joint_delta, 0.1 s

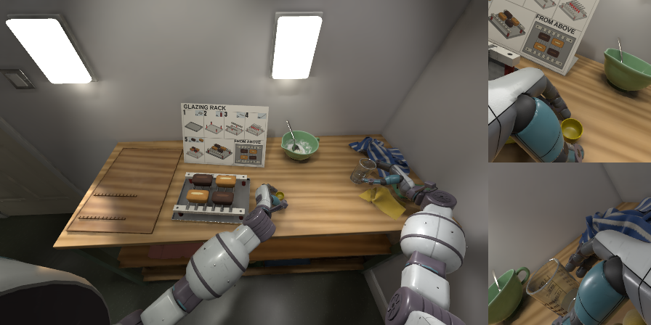R joints 29 20 25 63 79 -66 -4, 751 -449 66, 28 90 -35, 95 -30 0, 82, tips 21 7 153, 34 109 155, 9 109 154. L joints 8 12 -38 109 -26 -54 105, 586 -60 18, 48 -60 -64, -78 -62 0, 29, tips 21 -24 153, 22 -93 155, 9 -54 93. Torso joints 566. Base. Camera 111 14 726, 67 12 -73, 17 -99 0

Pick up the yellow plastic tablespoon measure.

R499492497500496507497500t500500500i500500500m500500500 L501499498497499501501501t500501500i500501500m500500501 B500500500
